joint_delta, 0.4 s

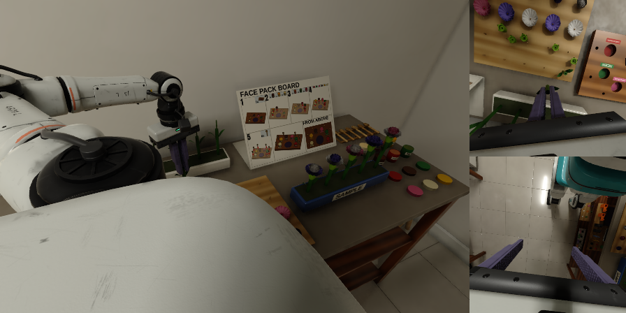R joints 99 42 -63 119 -66 115 -95, 331 -170 372, 0 0 -100, 0 100 0, 128. L joints 88 128 -100 105 -91 78 -91, 140 628 133, 1 0 -100, -93 -36 -1, 11. Torso joints 403. Base. Head 69 39. Camera 101 80 604, 28 72 -63, 93 -36 0

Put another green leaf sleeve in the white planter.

R504498501496503503500500 L478498623366541610236489 T498
